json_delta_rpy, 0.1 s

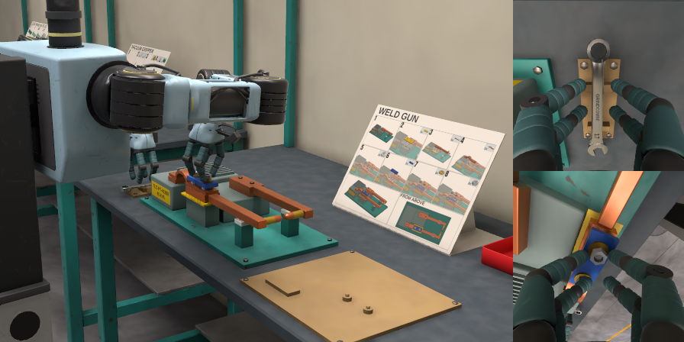R 425 95 132, -6 16 -99, -94 -33 0, 22, tips 19 -19 131, 19 19 131, -19 14 131, -19 -16 131. L 449 427 40, 0 0 -100, 11 99 0, 27, tips 19 22 131, 19 -22 131, -19 -22 131, -19 22 131. Base. Camera -527 -1288 611, 61 75 -27, 78 -63 1

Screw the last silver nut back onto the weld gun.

{"right": {"position": {"x": -2.6, "y": -2.9, "z": -0.1}, "rotation": {"roll": 0.1, "pitch": -0.1, "yaw": 12.7}, "grip": 0.18}, "left": {"grip": 0.25}}
